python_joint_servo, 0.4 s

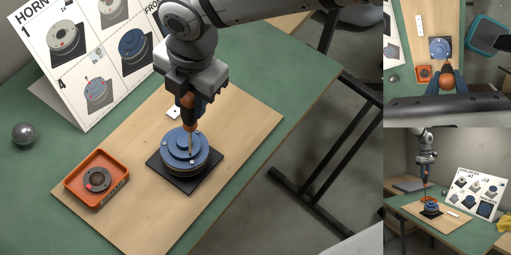R joints -33 19 110 0 51 -84, 457 263 279, 0 0 -100, -89 -46 0, 29. Torso joints 587. Camera 0 494 1014, 48 -24 -84, -45 -89 1
arm.servo_j([-0.585, 0.325, 1.921, 0.003, 0.897, -1.465])
arm.gripper.move(0.029)
torso.move(0.587)

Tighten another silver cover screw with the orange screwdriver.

arm.servo_j([-0.582, 0.323, 1.925, 0.001, 0.894, -1.797])
arm.gripper.move(0.000)
